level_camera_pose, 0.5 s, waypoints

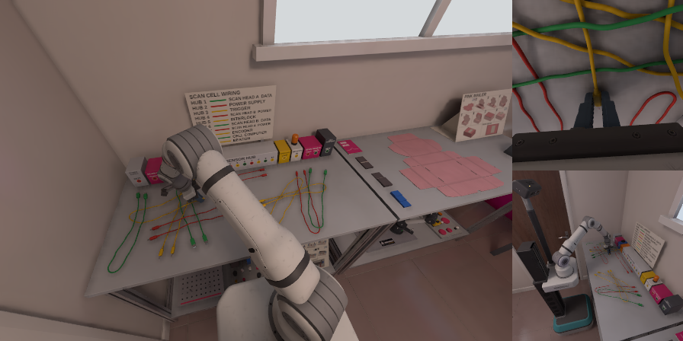R -266 711 534, 31 94 14, -42 0 91, 11. Base. Camera 727, 0 70 72, 100 0 0
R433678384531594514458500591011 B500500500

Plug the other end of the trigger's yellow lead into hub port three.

R439662390527593524433500575000
